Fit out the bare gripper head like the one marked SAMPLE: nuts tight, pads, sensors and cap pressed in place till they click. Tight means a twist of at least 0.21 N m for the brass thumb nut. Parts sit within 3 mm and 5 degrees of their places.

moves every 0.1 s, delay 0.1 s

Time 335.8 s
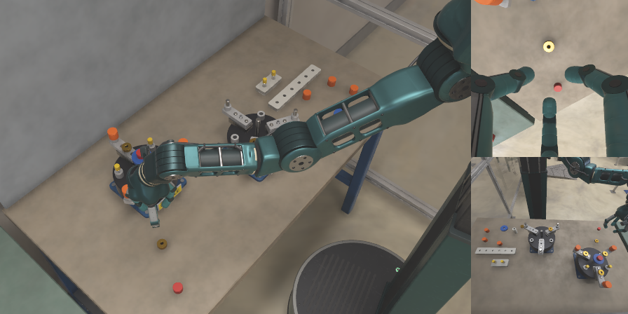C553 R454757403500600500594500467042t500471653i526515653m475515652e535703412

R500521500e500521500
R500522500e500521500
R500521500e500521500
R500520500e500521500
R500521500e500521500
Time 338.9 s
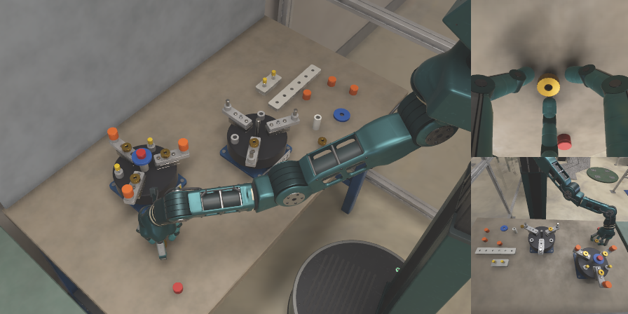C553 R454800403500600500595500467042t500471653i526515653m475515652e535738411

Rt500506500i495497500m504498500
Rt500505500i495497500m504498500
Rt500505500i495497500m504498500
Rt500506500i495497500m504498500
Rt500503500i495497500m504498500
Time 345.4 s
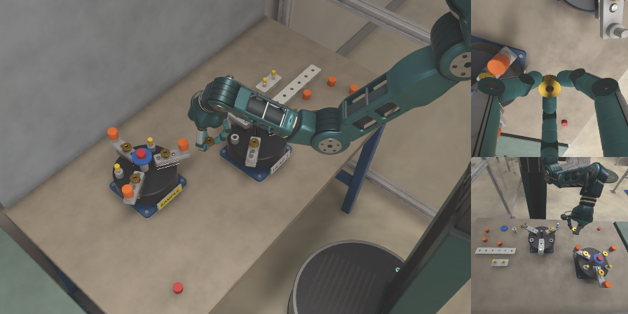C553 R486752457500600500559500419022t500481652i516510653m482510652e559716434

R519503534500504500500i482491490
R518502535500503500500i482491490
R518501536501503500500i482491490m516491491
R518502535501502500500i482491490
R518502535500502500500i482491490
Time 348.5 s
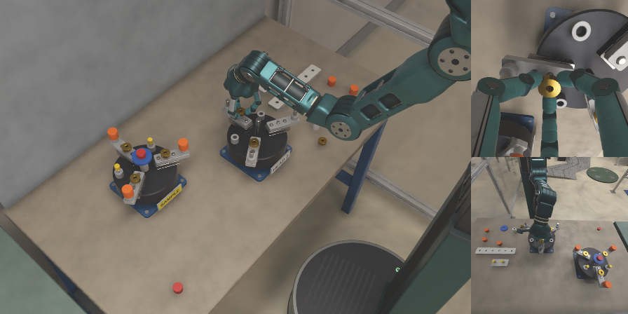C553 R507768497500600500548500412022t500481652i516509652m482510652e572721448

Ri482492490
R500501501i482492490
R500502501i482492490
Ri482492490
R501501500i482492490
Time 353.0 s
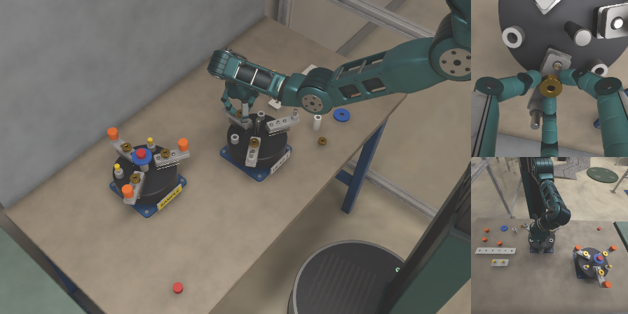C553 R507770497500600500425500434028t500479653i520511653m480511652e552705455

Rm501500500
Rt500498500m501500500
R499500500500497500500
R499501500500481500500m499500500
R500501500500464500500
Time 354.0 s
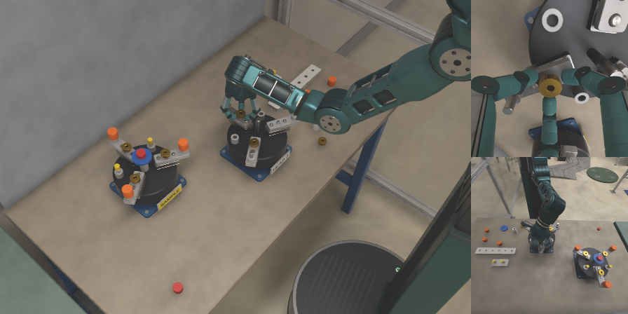C553 R507770497501600500502500400033t500475653i521512652m479512652e564716449

R500500500500456500500
R500500500501472500500
R500499500500489501500
hold
hold
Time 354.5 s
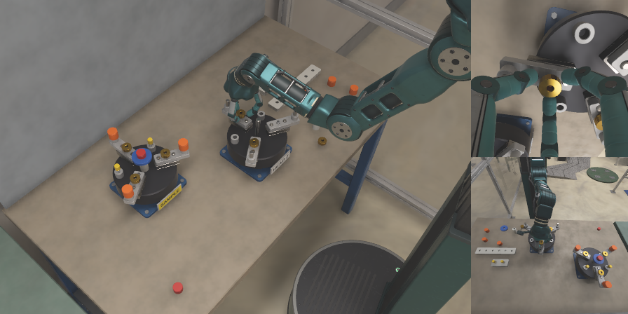C553 R507770497500600500551500414033t500475653i521512652m479512652e572721448

hold
Rt500505500i496498500m504498500
hold
Rt500505500m504498500
Rt500505500i496498500m501499500
Rt500503499i497498499m503498499
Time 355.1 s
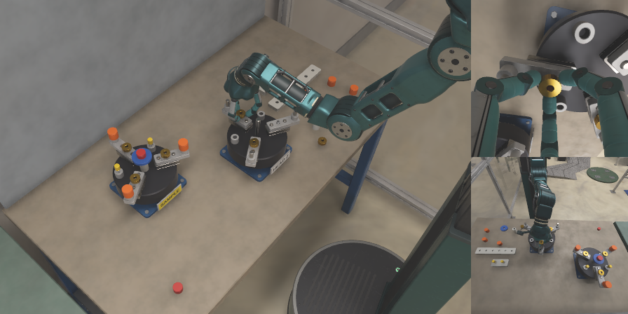C553 R507770497500600500550500414025t500480653i519511653m481511653e572721448

Rt500508496i491495495m510494495
Rt500512494i485491492m516491492
Rt500511495i487492493m514492493
R500499500500509500500
R499499500500523500500
R499499500500534499500t500511495i487493493m514492493
R499499499500538499500
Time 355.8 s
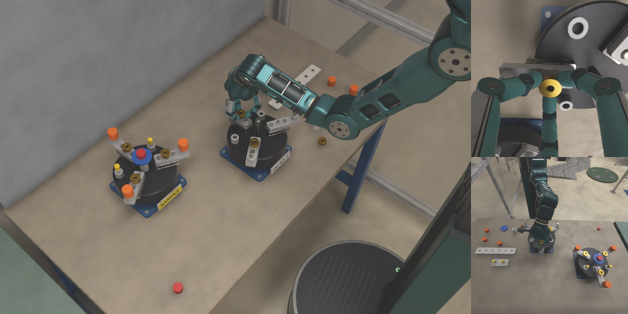C553 R507770497500600499531500405023t500481652i517510652m482510652e571720448

R499499500501539500500t500512494i485492492m516491492
R499499500501538500500
R499499500500538500500
R499499500500539500500
R499499500500539500500
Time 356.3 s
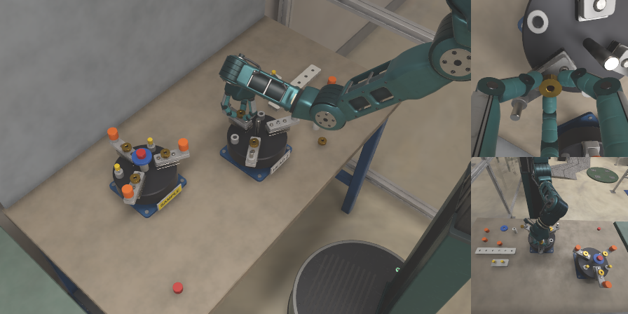C553 R507770497499600500462500407022t500482652i517510652m483510652e561714451

R499499500500538499500
R499499500499530499500
R499499500499515500500
R499499500500504500500
hold
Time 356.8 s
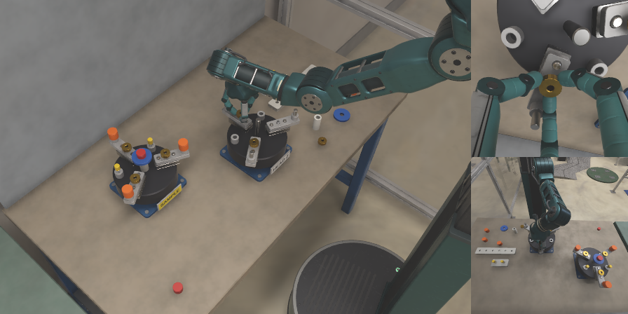C553 R507770497500600500424500435022t500482652i517510652m483510652e552705456

hold
Rt500506497i492496496m508496496
Rt500501500i499500500m501500500
Rt500499500i501500500m499500500
Rt500499500i501501500m499501500
Rt500498499i501501499m498501499
Rt500498500i502501500m498501500
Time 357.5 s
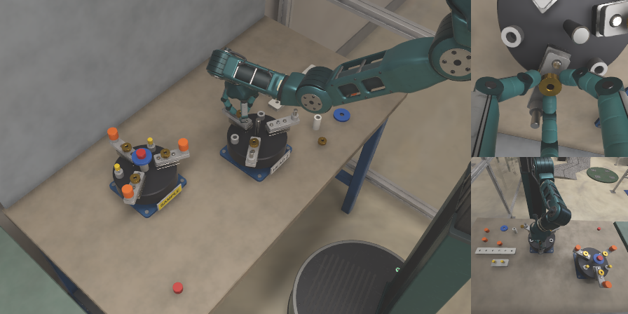C553 R507770497500600500424500435027t500479653i520511652m481511652e552704456

Rt500498499
Rt500499500i501501500
R500500500500490500500t500498500
R500500500500472500500m499501500
R500500500500458500500
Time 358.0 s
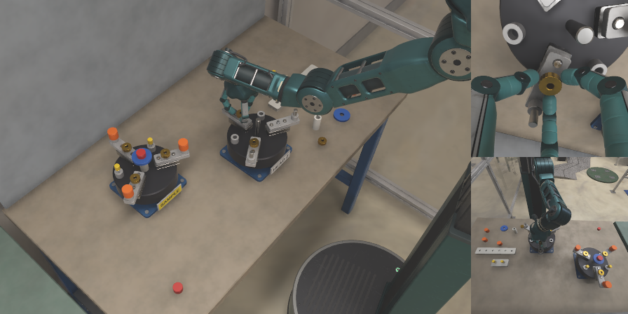C553 R507770497500600500431500428031t500476652i521512652m480512652e552705455

R501500499500452500500
R501500500500452500500
R501501500500452500500
R501501500500452501500
R501501500500453501500
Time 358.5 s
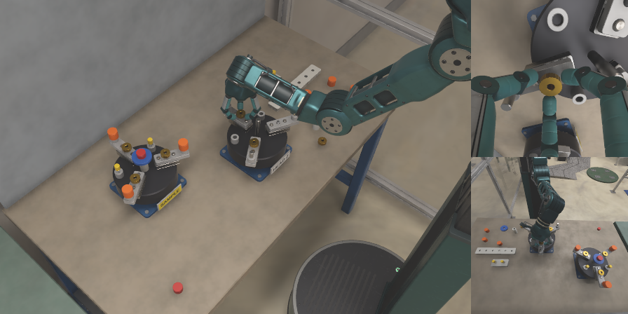C553 R507770497500600500510500401032t500476652i521512652m479512652e565717449

R501500501500463500500
R500499500500481500500
hold
R500500499
hold
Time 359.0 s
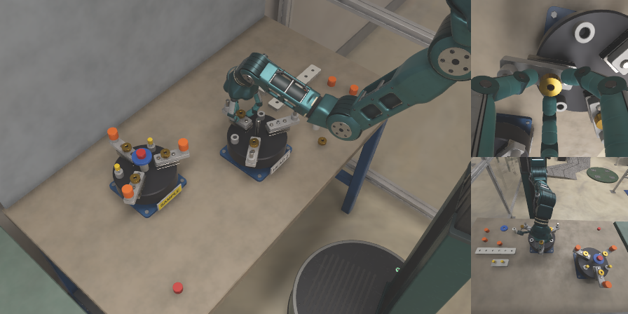C553 R507770497500600500550500414032t500476652i521512652m479512652e572721448

hold
Rt500504500i497498500m504498500
hold
Rt500504500m504498500
Rt500504500i496498500m504498500
Rt500501500i499500500m501500500
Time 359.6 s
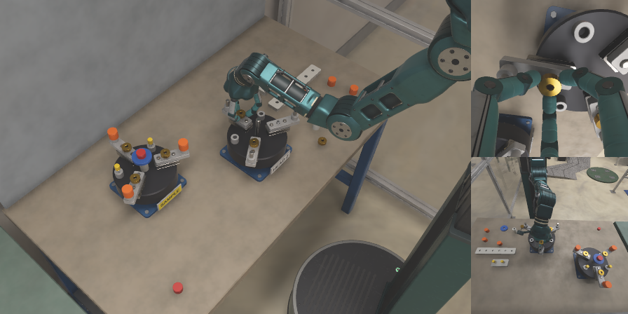C553 R507769497500600500550500413025t500480653i519511653m482510653e572721448

Rt500505498i494496497m507496497
Rt500509495i487493493m513493493
Rt500513494i484491491m516491491
R500500500500508500500
R500499500500523500500t500511495
R500499500501534500500
R500499499501538500500
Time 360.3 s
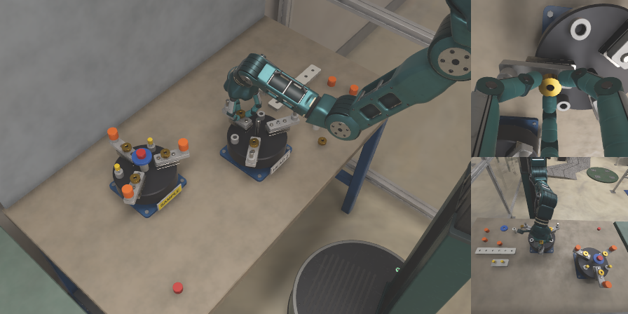C553 R507770497500600499537499407022t500481652i518510651m483510652e570720448

R500499499500539500500
R500500500500539500500
R500499500500538500500
R499499499500538499500
R499499500499538499500
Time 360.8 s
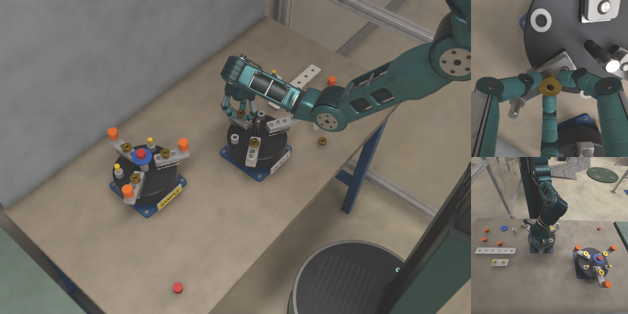C553 R507770497499600500468500405022t500481652i518510651m484510652e561714450

R499499500500538500500
R499499500500530500500
R499499500500515500500
hold
hold
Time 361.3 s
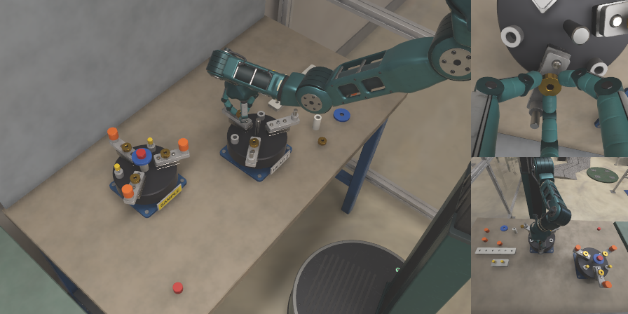C553 R507770497500600500423500436022t500481652i518510651m484509652e552704455

Rt500509496i489493495m511494495
Rt500503499i496498499m504498499
Rt500499500i501500500m499500500
Rt500499500m499501500
Rt500498499i501501499m498501499
Ri501501499
hold
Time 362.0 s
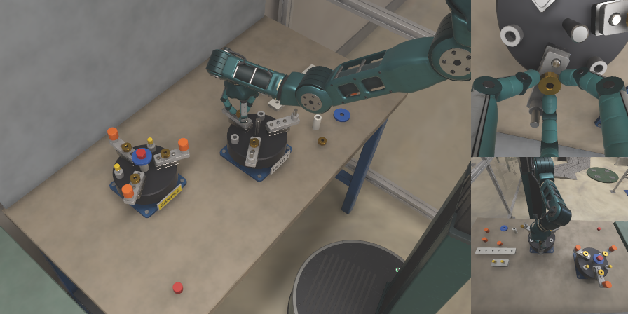C553 R507769497500600500424500436027t500478652i520511652m482510652e552704456

hold
R501500499500497500500
R500500499500481500500i499500500
R500500499500463500500
R501500500500454500500
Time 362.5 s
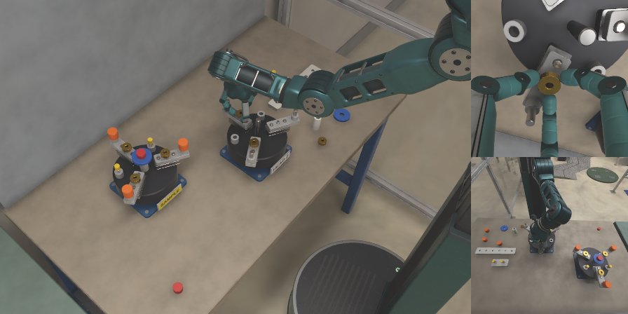C553 R506769497500600500437500423028t500477651i520512651m481511651e553706454

R501500500500452500500
R501500500500452500500
R501500500500452500500
R501501500500452500500
R500501500500456501500
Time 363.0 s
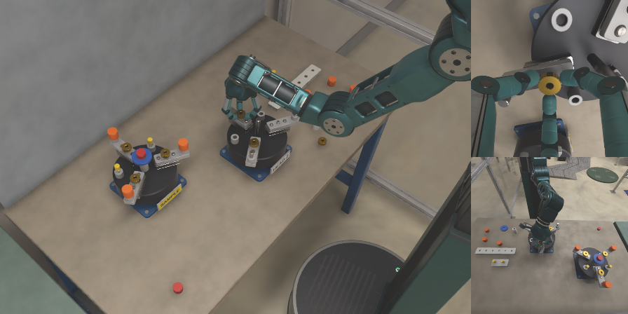C553 R507769496501600499519499402028t500477651i520511651m481511651e566718449

R500500500501472501500t500499500m499501500
hold
R500500499
R500500499499500500500t500500501i500500501
Rt500500501m499500501
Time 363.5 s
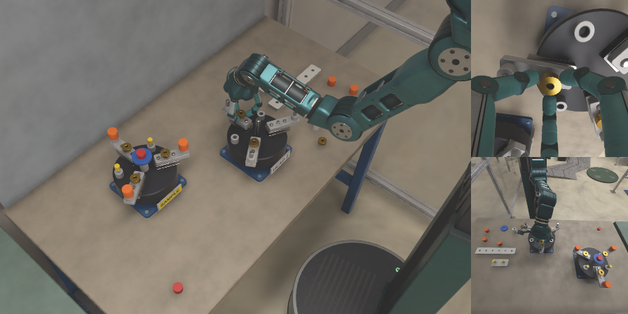C553 R507769496500600500550500413030t500477651i520512651m480511651e572721448

R500500500
Rt500502500i499499500m500500501
Rt500505500i496498500m504498500
hold
Rt500499500i501500500m504498500
R500500500500503500500m504498501
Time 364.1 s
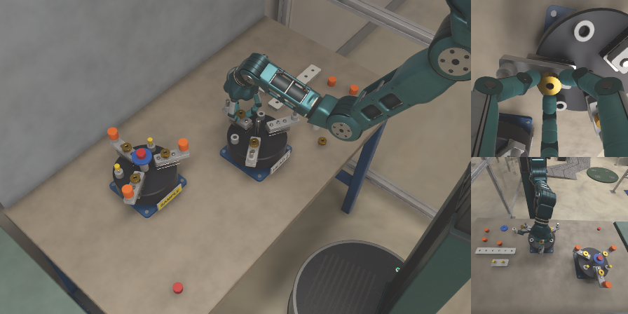C553 R507769496500600500550500413026t500479653i519511653m482510652e572721448

R500500499500516500500m501499500
R500501499500529500500t500507498i493496497m505497497
R500501500500536500500t500511496i488493495m509495494
R500500501500538499500t500514495i485491493m513493493
R501499500500539499500t500510496i489493495m510494495
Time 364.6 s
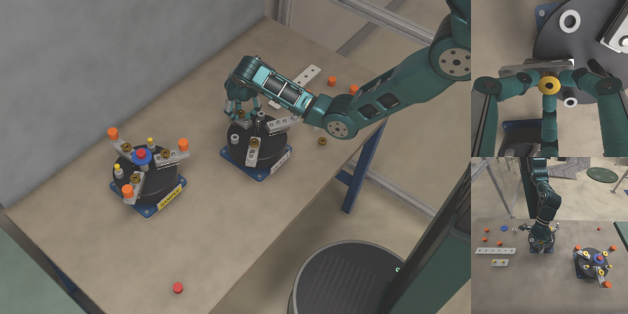C553 R507770496499600500517500401023t500479652i518510652m485509652e568719448

R501499500500539500500t500510496m509495495
R501499500500538500500
R501499499500538499500t500511495i487493494m511494494
R501499499500538499500t500510496i489494495m509494495
R501499499500535500500t500512495i488493494m511493494
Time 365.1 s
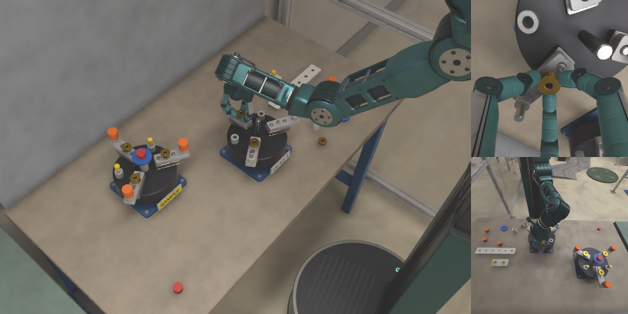C553 R507770496499600500449500414022t500479652i517510652m485509652e557711452

R502499499500523500500t500513494i486492493m513493493
Rt500514494i484491492m514492492
hold
hold
R501499499500500500500i484492492
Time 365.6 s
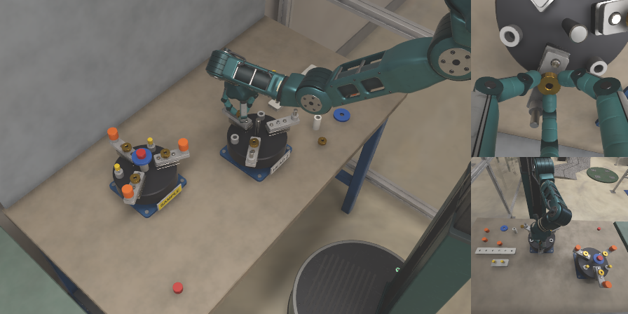C553 R507770497500600501423501436022t500480652i517510652m485509652e552705455

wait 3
Rt500508497i490495496m509495496
Rt500501499i498499499m502499499
Rt500499500i501500500m499500500
Rt500499500i501501500m499501500
Rt500498500i502501500m499501500
Rt500498500i502501500m499501500
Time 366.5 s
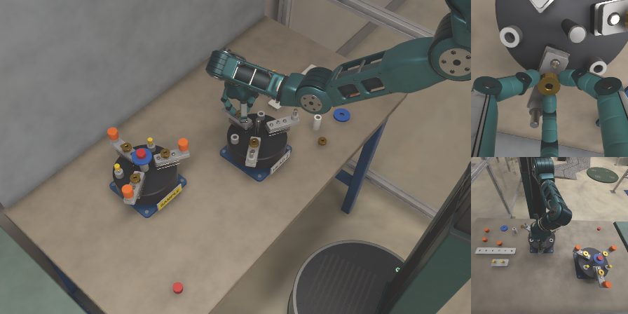C553 R507769496500600501423501437026t500478653i519511652m482510652e552705455

Rm499500499
hold
R499500500499492500500
R499500500499474500500
R500500499499459500500m498501500
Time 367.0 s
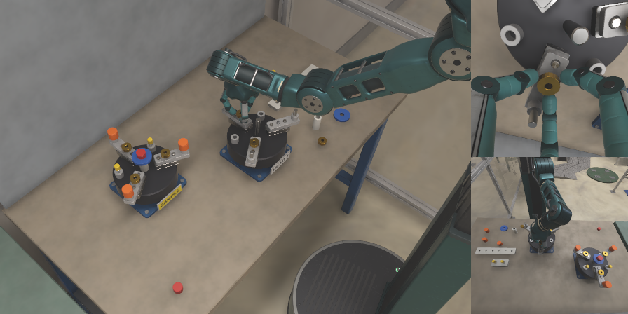C553 R507769496500600500429500430030t500476653i520512652m481511652e552705455

R501500499500453500500i501500500m498501501
R500499499501452501500
R501500500500452501500
R501501500500452500500
R501501500500452500500
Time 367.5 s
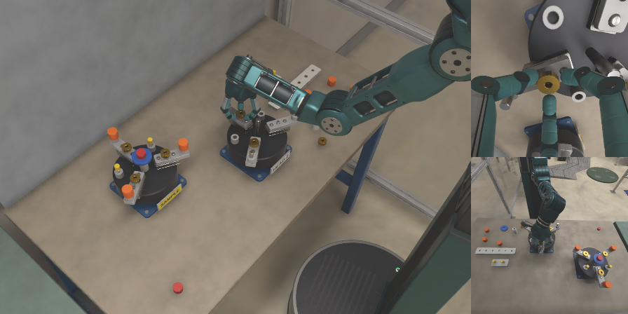C553 R507769496500600499506499400032t500476653i521512652m479512652e565717449

R501500500501459500500
R502500500501477501500
Rm499500500
Rt500499500
R500500500
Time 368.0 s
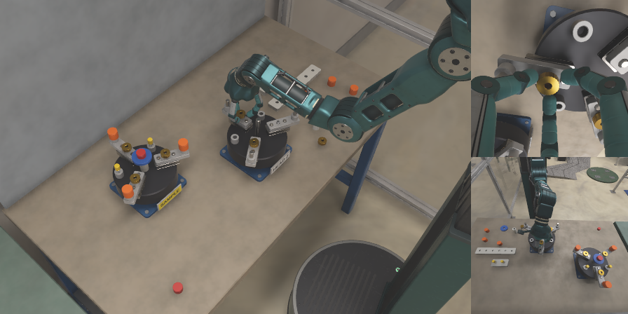C553 R507769496500600500551500414032t500475653i521512652m479512653e573721448

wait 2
Rt500505500i497498500m504498500
Ri496498500m505497500
Rt500505500
Rt500500499i496498500m505497500
Ri499499500m505497500
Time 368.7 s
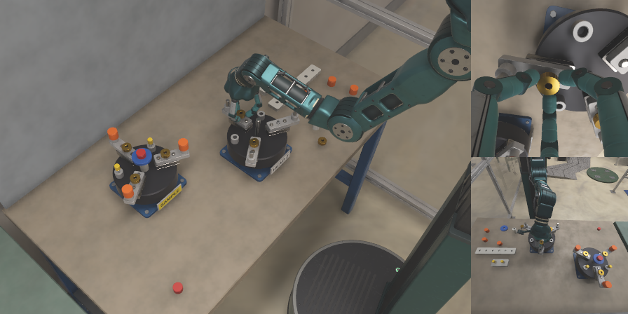C553 R507769496500600500550500414026t500478653i518510652m482510653e573721448

Rt500506498i496497498m505497498
Rt500512496i490494495m510494494
Rt500514495i488493493m511493492
R500500500500506500500m511493493
R500500499500520500500t500512495i489493494
